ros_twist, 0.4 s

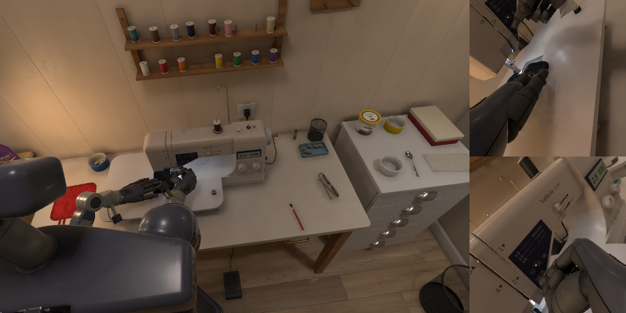R 493 -167 912, 90 36 -24, 37 -93 -1, 0, tips 21 44 80, 18 48 125, 6 43 74, -10 40 66, -22 38 60. L 425 6 796, 15 -11 -98, -59 79 -17, 29, tips 56 -104 74, 27 -143 97, 5 -153 102, -18 -145 98, -40 -123 85. Base. Camera -173 -343 1749, 64 -5 -77, -12 -99 -4

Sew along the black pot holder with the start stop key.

right_twist: {linear: {x: 0.000, y: 0.000, z: 0.000}, angular: {x: 0.00, y: 0.00, z: 0.00}}
right_gripper: {position: 0.000}
right_thumb: {thumb_x: 0.000, thumb_y: 0.000, thumb_z: 0.000}
right_index: {index_x: 0.000, index_y: 0.000, index_z: 0.000}
right_middle: {middle_x: 0.000, middle_y: 0.000, middle_z: 0.000}
right_ring: {ring_x: 0.000, ring_y: 0.000, ring_z: 0.000}
right_little: {little_x: 0.000, little_y: 0.000, little_z: 0.000}
left_twist: {linear: {x: 0.003, y: 0.000, z: -0.002}, angular: {x: 0.00, y: 0.00, z: 0.00}}
left_gripper: {position: 0.028}
left_thumb: {thumb_x: 0.000, thumb_y: 0.000, thumb_z: 0.000}
left_index: {index_x: 0.000, index_y: 0.000, index_z: 0.000}
left_middle: {middle_x: -0.002, middle_y: -0.001, middle_z: -0.001}
left_ring: {ring_x: 0.000, ring_y: 0.000, ring_z: 0.000}
left_little: {little_x: 0.000, little_y: 0.000, little_z: 0.000}
cmd_vel: {linear: {x: 0.000, y: 0.000}, angular: {z: 0.000}}
